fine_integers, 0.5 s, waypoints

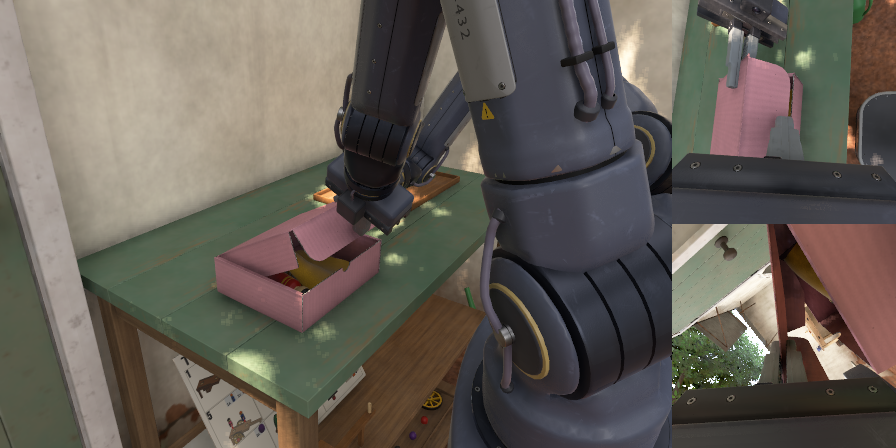R 457 -78 132, 6 100 -6, -49 -2 -87, 6. L 384 -18 129, 39 -47 -79, -90 0 -44, 0. Base. Camera 37 538 427, 53 -74 -41, -82 -58 0
45654,-7769,13160,-15726,4628,3418,558,38406,-1767,12916,19631,-22032,10031,0,0,0,0

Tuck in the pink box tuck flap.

45101,-7766,12190,-15782,3977,2804,390,39370,-1754,11058,19557,-22392,10757,58,0,4,2
